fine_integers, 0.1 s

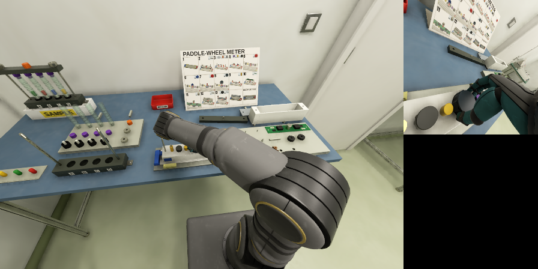R 389 126 65, 1 0 -100, 58 -81 0, 40, tips 12 12 105, 19 65 105, 5 64 105. Base. Head -7 47. Camera 17 149 529, 68 -8 -73, -12 -99 0
38941,12590,6480,-29904,-9605,-91,3981,1169,1199,10456,1915,6502,10532,451,6378,10508,0,0,0,-1190,8220

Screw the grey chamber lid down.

39133,12613,6475,-29864,-9684,-15,2507,1328,1648,10407,1914,6303,10482,451,6227,10458,5,-7,-1,-1184,8220
